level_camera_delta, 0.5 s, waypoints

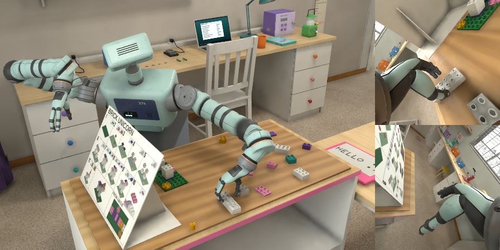R -467 576 1198, -1 100 -3, -20 -3 -98, 81, tips 13 -10 103, 18 89 104, 3 89 105. L 105 751 978, -3 100 -1, 91 3 41, 42, tips 13 -12 104, 20 -66 105, 5 -67 105. Base. Camera 797, -2 45 89, 100 4 0

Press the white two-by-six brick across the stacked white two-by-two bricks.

R500500500t500500500 L500519500500500500501t500500500i501500500m500500500 B500500500
